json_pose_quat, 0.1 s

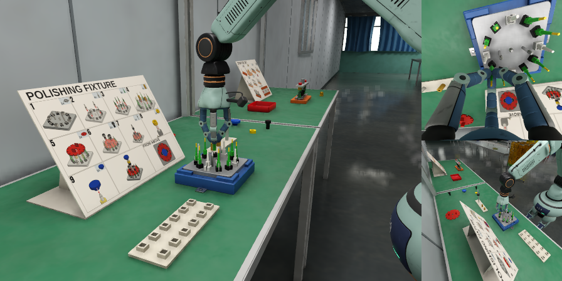R 512 -138 99, 0 -1 -100, 66 75 -1, 2, tips 0 -9 146, 8 4 146, -8 5 146. Base. Camera 174 649 347, 39 -88 -29, -91 -41 0
{"arm": {"position": [0.512, -0.138, 0.099], "rotation": [0.001, 0.353, 0.936, -0.004], "gripper": 0.002, "thumb": [0.000, -0.009, 0.146], "index": [0.008, 0.004, 0.146], "middle": [-0.008, 0.005, 0.146]}, "base": [0.000, 0.000, 0.000]}

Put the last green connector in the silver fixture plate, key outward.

{"arm": {"position": [0.513, -0.137, 0.094], "rotation": [-0.001, 0.365, 0.931, -0.009], "gripper": 0.000, "thumb": [0.000, -0.008, 0.145], "index": [0.004, 0.002, 0.145], "middle": [-0.004, 0.003, 0.144]}}
